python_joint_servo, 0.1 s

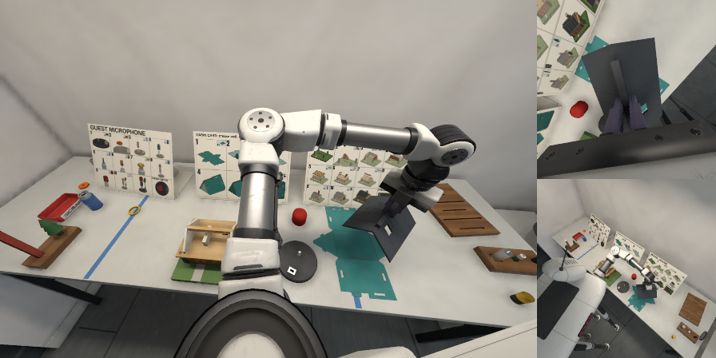R joints 7 109 87 106 72 88 -51, 472 -420 228, 2 -1 -100, -88 -48 -1, 11. Torso joints 676. Base. Camera 250 -17 651, 70 -15 -70, -21 -98 0
arm.servo_j([0.113, 1.895, 1.516, 1.846, 1.263, 1.536, -0.893])
arm.gripper.move(0.011)
torso.move(0.676)
base.move(0.000, 0.000, 0.000)

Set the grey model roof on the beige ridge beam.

arm.servo_j([-0.014, 1.900, 1.445, 1.949, 1.238, 1.566, -1.058])
arm.gripper.move(0.000)
